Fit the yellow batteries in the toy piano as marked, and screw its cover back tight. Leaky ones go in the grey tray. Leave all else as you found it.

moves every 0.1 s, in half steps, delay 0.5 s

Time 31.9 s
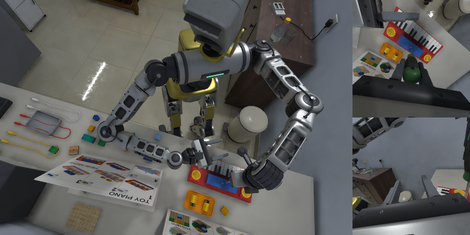C567 R563682294596506527527500404054e444676308 L568679260500600500600500507033e615629314

L502508499500476500500
L500508500499452498500
L500508500499428498500
L502508499500406500500
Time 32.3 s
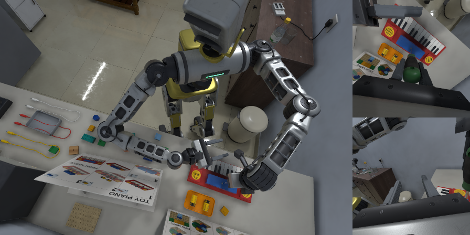C567 R563682294596506527527500404054e444676308 L568684260500600500600500507033e615631314

L502508499500390500500
L500508500500384500500
L500508500499382498500
L499508498499382498500
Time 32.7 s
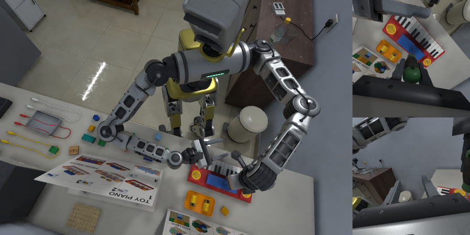C567 R563682294596506527527500404054e444676308 L568684260500600500597500526033e615631314

L501508498500382500500
L502508499498382501500
L502508499498382499500
L499508498499380498500e496488501
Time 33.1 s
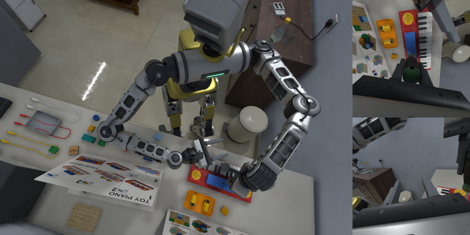C567 R563682294596506527527500404054e444676308 L568684260500600500543500590033e615630314

L499508498499380498500
L502508499498382499500
L502508499498382499500
L501508498500382500500
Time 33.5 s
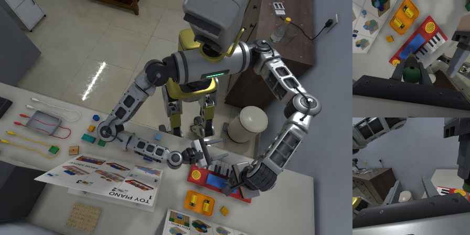C567 R563682294596506527527500404054e444676308 L568684260500600500469500595033e615630314

L501508498499382498500
L499508498499382498500
L500506500499382498500
L502508499499380498500
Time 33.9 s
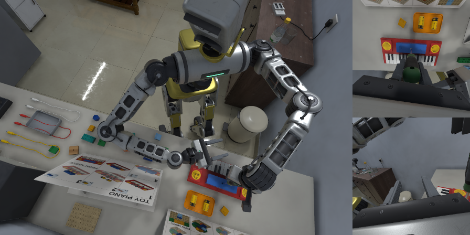C567 R563682294596506527527500404054e444676308 L568684260500600500407500538033e615627315

L502508499499384498500
L502508499499396498500
L502508499499414498500
L502508499499440498500
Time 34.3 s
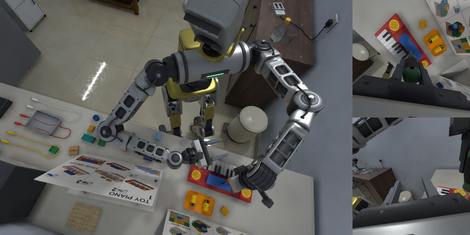C567 R563682294596506527527500404054e444676308 L568684260500600501417500445033e614625315

L500506500499462498500
L500496500499482498500
L500486500499496498500
L500478500500510500500
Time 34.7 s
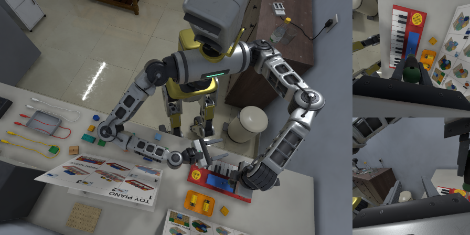C567 R563682294596506527527500404054e444676308 L568684260500600500474500403033e614624315

L500478500500524500500
L500482500500548500500
L500484500500570500500
L500484500500592500500
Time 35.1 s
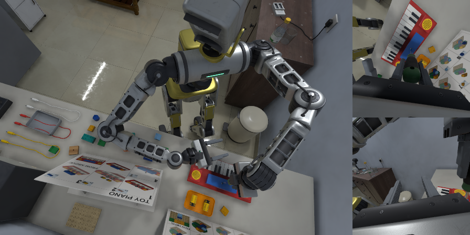C567 R563682294596506527527500404054e444676308 L568684260500600500505500400033e614623316

L500486500500608500500
L500490500500616500500
L500494500500618500500
L500496500500616500500
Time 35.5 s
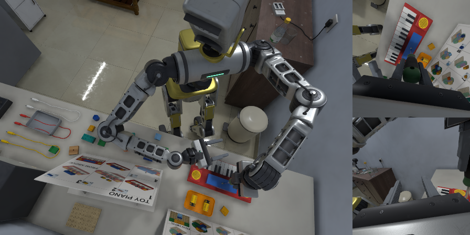C567 R563682294596506527527500404054e444676308 L568679260500600500479500402033e614621316

L500498500500616500500e499502498
L499498498500618500500
L500500500500618500500
L500502500500618500500
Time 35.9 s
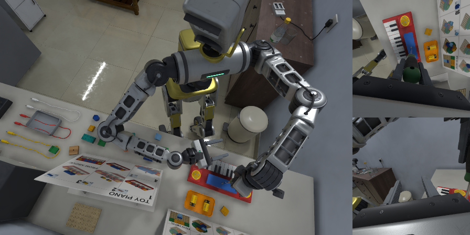C567 R563682294596506527527500404054e444676308 L568676260500600500415500447033e614623316

L502500499500618500500
L502500499500616500500
L500500500500616500500
L500498500500618500500
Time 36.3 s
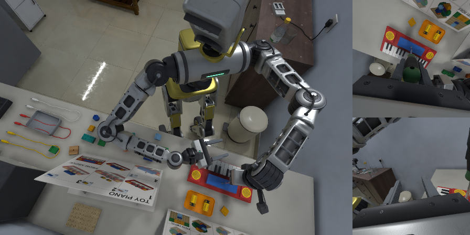C567 R563682294596506527527500404054e444676308 L568676260500600500405500531033e614624315

L500498500500618500500
L500500500502616499500
L500500500502616499500
L500500500500618500500
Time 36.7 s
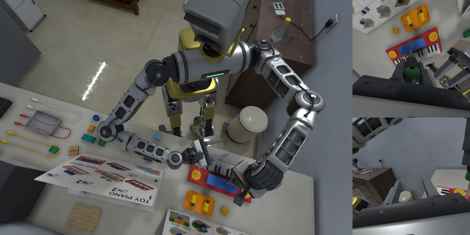C567 R563682294596506527527500404054e444676308 L568676260500600500462500592033e615626315

L501498502500616500500
L501498502500602500500
L500500500500584500500
L500500500500560500500
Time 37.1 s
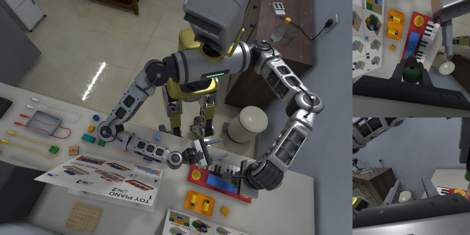C567 R563682294596506527527500404054e444676308 L568676260500600500536500593033e615627315

L500500500500536500500
L498500501500518500500
hold
hold
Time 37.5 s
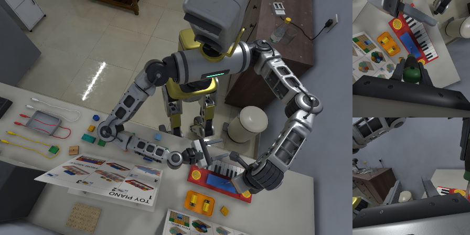C567 R563682294596506527527500404054e444676308 L568676260500600500596500529033e615629315

hold
L500518500
L498534501
L500534500
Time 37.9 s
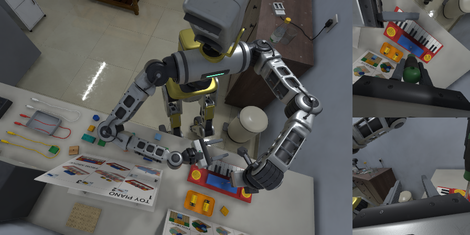C567 R563682294596506527527500404054e444676308 L568676260500600500600500506033e615629314

L500524500
L500520500
L500516500500498500500
L500508500500490500500
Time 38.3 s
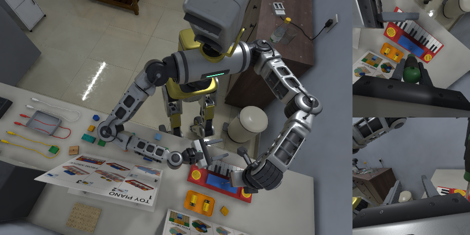C567 R563682294596506527527500404054e444676308 L568679260500600500600500505033e615631314

L499508498500476500500
L499508498500452500500
L499508498500428500500
L499508498500406500500
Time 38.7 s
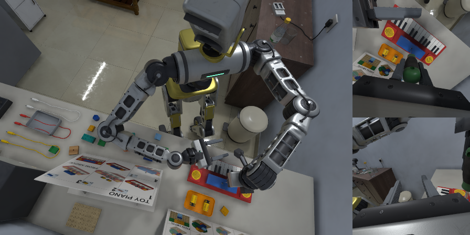C567 R563682294596506527527500404054e444676308 L568684260500600500600500506033e616633314

L501508498500390500500e501492502
L500508500498384501500
L500508500498382501500
L500508500498382501500
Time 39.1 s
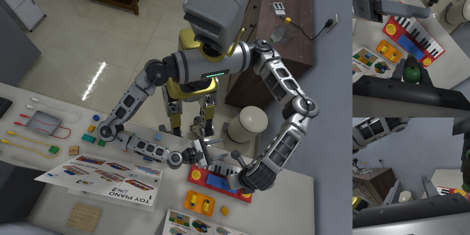C567 R563682294596506527527500404054e444676308 L568684260500600500595500531033e615633314

L501508498500380500500
L501508498500380500500
L499508498498382501500
L500508500498382501500
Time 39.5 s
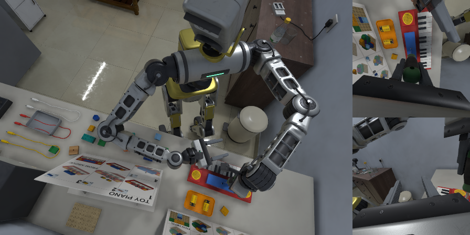C567 R563682294596506527527500404054e444676308 L568684260501600500544500590033e615631314

L499508498498382501500
L499506498500382500500
L499506498499380498500
L500506500498380499500
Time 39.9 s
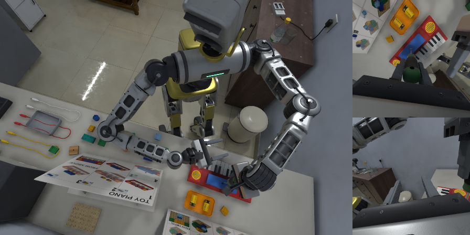C567 R563682294596506527527500404054e444676308 L568684260500600501470499595033e615630314

L500508500498382501500
L501508498498382501500
L499508498500382500500e496488501
L499506498500380500500
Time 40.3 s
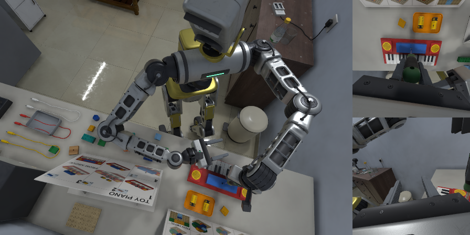C567 R563682294596506527527500404054e444676308 L568684260500600501404500528033e615629314

L500506500499384498500
L500506500499398498500
L500506500500414500500
L500508500500438500500
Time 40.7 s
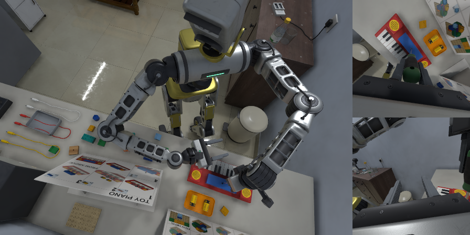C567 R563682294596506527527500404054e444676308 L568684260500600500417500445033e615627315

L500506500500462500500
L500496500500482500500
L502484499500496500500
L501478498500510500500
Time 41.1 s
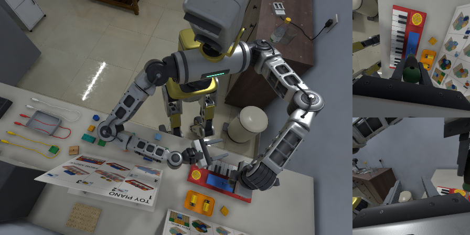C567 R563682294596506527527500404054e444676308 L568684260500600500481500402033e614625315

L499480498500524500500
L498484501500548500500
L500482500500570500500
L502482501500592500500
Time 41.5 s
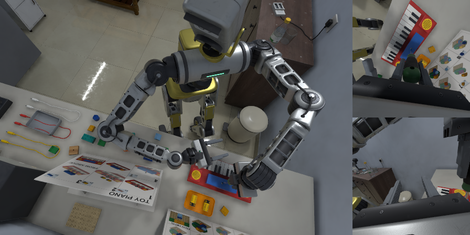C567 R563682294596506527527500404054e444676308 L568683260500600500505500400033e614624315

L502484501500608500500
L500490500500616500500
L500496500500616500500
L499498498500618500500
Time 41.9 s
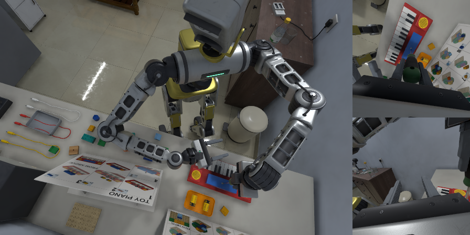C567 R563682294596506527527500404054e444676308 L568680260500600500486500401033e614623315

L500498500500618500500
L498500501500618500500
L500500500500616500500
L499500498500616500500
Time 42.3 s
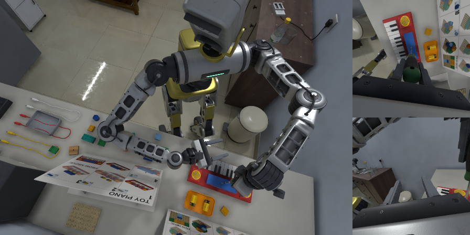C567 R563682294596506527527500404054e444676308 L569676260500600500421500438033e614623315

L500500500500618500500
L500498500500618500500
L500498500500618500500
L500500500500616500500
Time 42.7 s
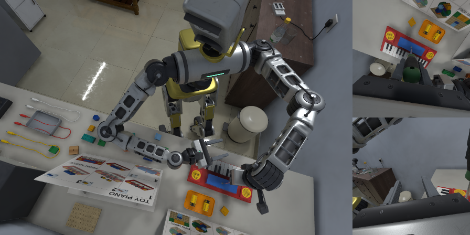C567 R563682294596506527527500404054e444676308 L568676260500600500402500520033e614625315

L500500500500616500500
L500500500500618500500
L500500500502618499500
L500500500502618499500
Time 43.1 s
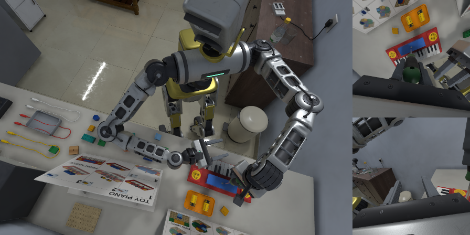C567 R563682294596506527527500404054e444676308 L568676259500600500462500593033e615627315

L498498501500614500500
L498500501500602500500
L500500500500584500500
L500500500500560500500
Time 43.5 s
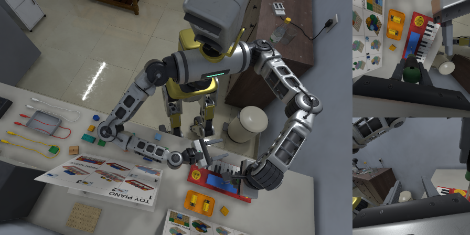C567 R563682294596506527527500404054e444676308 L568676260500600500547500589033e615629314

L500498500500536500500
L500500500500518500500
L500500500
hold
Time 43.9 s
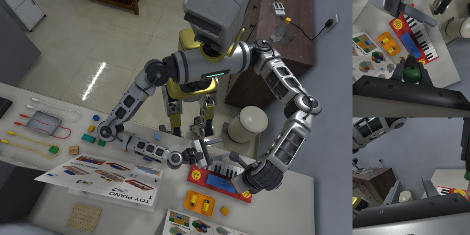C567 R563682294596506527527500404054e444676308 L568676260500600500596500529033e614629314

hold
L500516500
L498532501
L498536501
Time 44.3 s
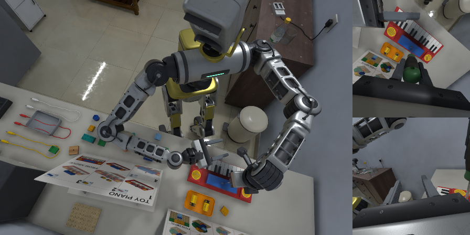C567 R563682294596506527527500404054e444676308 L568676260500600500600500505033e615630314

L500528500
L502520499
L501516498500498500500
L501510498500490500500
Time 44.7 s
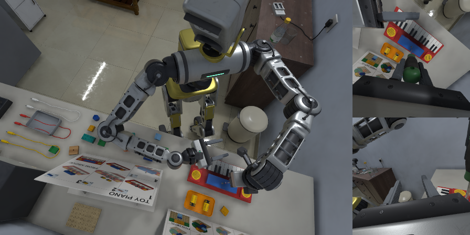C567 R563682294596506527527500404054e444676308 L568678260500600500600500505033e615631314

L500508500500476500500
L502508499500452500500
L502508499500428500500
L502508499500406500500
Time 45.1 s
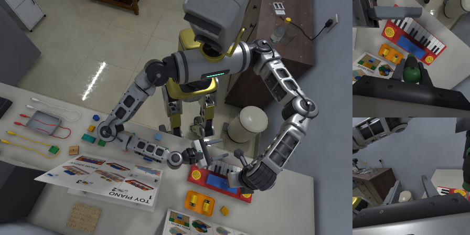C567 R563682294596506527527500404054e444676308 L568684260500600500600500506033e615634314

L500508500500390500500
L500508500500384500500
L500508500499382498500e501492502
L500508500500380500500
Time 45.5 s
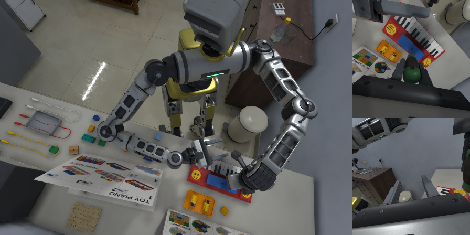C567 R563682294596506527527500404054e444676308 L568684260500600500595500531033e615633314

L500506500498380501500
L500506500498382501500
L500506500500382500500
L499506498500382500500
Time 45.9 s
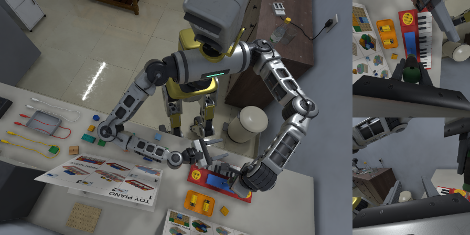C567 R563682294596506527527500404054e444676308 L568684260500600500544500590033e615632314

L499506498499382498500
L499506498499380498500
L500506500498380499500
L502508499498382499500
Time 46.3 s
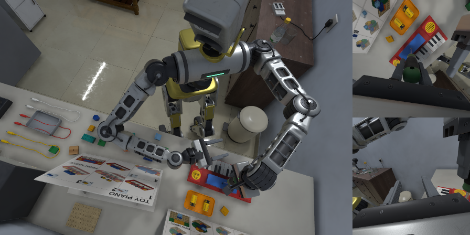C567 R563682294596506527527500404054e444676308 L568684260500600500470500595033e616631314

L502508499498382501500
L501508498500380500500
L499508498499380498500
L499506498499382498500
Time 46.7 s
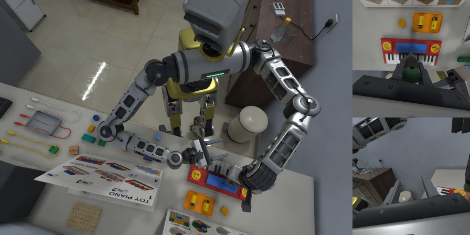C567 R563682294596506527527500404054e444676308 L568684260500600501404500528033e615630314

L500506500499384498500
L500506500500396500500e499488502
L500508500499414498500
L500508500499440498500
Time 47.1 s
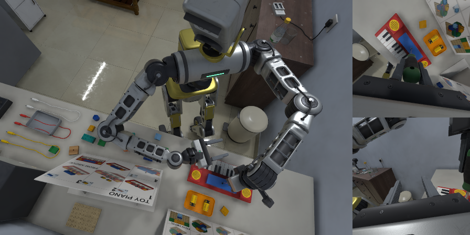C567 R563682294596506527527500404054e444676308 L568684260500600500411500454033e615629314

L502504499500464500500
L502496499500482500500
L502484499
L500476500499510498500
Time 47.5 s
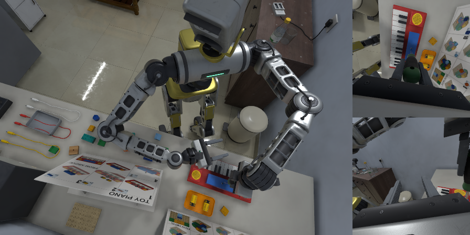C567 R563682294596506527527500404054e444676308 L568684260500600500481500402033e615627315

L498478501500526500500
L500484500500548500500
L502484499500570500500
L502484499500592500500
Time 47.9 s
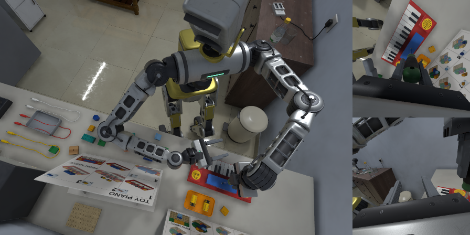C567 R563682294596506527527500404054e444676308 L568683260500600500505500400033e615626315

L500486500500608500500
L500490500500616500500
L500492500500616500500
L500496500500616500500
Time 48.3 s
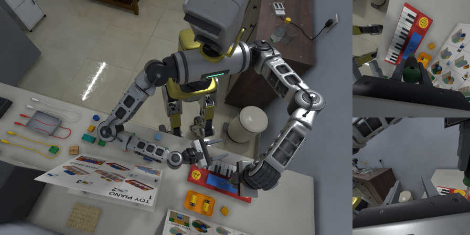C567 R563682294596506527527500404054e444676308 L568679260500600500486500401033e614625315

L500498500500618500500
L500500500500618500500
L500500500500618500500
L500500500500616500500
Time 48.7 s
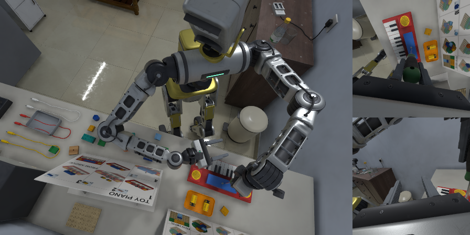C567 R563682294596506527527500404054e444676308 L569676260500600500415500447032e615625315

L500500500500616500500
L500500500500618500500
L500500500500618500500
L500498500500618500500
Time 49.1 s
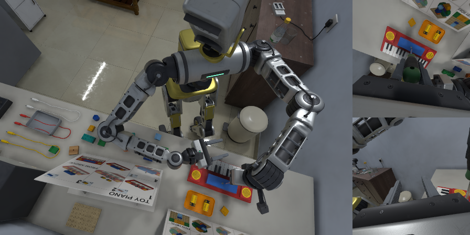C567 R563682294596506527527500404054e444676308 L568676260500600500405500531032e615627315

L499498498500618500500
L499500498500616500500
L498502501502616499500
L499500502502618499500
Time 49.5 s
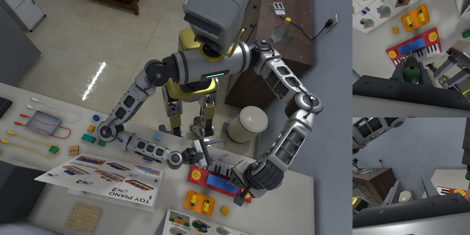C567 R563682294596506527527500404054e444676308 L568676260500600500462500593032e615628315

L500498500500616500500
L500498500500602500500
L500500500500584500500
L500500500500560500500
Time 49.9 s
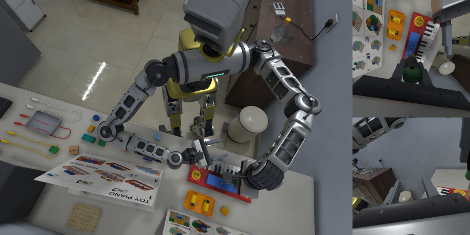C567 R563682294596506527527500404054e444676308 L568676260500600500546500589032e614629314

L500500500500536500500
L500500500500518500500
hold
hold
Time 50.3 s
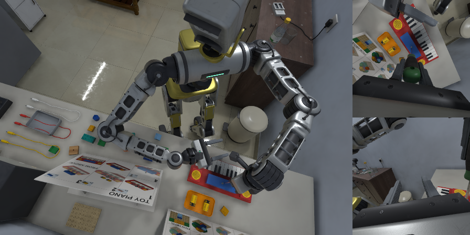C567 R563682294596506527527500404054e444676308 L568676260500600500593500536032e614630314

L500516500
L498532501
L500534500
L500526500
